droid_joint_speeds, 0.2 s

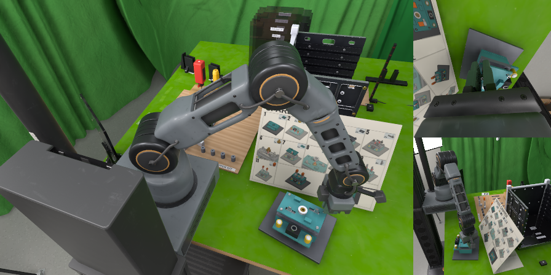R joints 72 48 100 0 31 1, 200 -442 120, 0 -1 -100, -96 -29 0, 8. Torso joints 593. Base. Camera -291 -300 851, 63 31 -71, 37 -93 -7

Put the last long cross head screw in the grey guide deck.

[0.00, -0.01, 0.02, 0.00, -0.01, -0.01, 1.00, -0.001, 0.000, 0.000, 0.00]
